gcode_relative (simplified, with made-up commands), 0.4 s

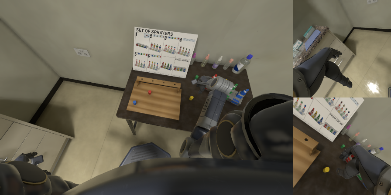R 417 -424 111, 1 -1 -100, 91 -42 1, 34, tips 15 22 124, 24 71 125, 6 71 125, -10 40 66, -21 39 59. L 179 430 164, 0 0 -100, -77 -64 0, 96, tips 15 12 123, 21 -106 124, 4 -106 125, -13 -107 122, -28 -104 102. Base. Camera 94 -14 743, 46 -10 -88, -21 -98 0

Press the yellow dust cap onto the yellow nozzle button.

T1 G91 G1 X-9.8 Y21.4 Z-47.5 A0.1 B0.7 C-0.1 S33.9
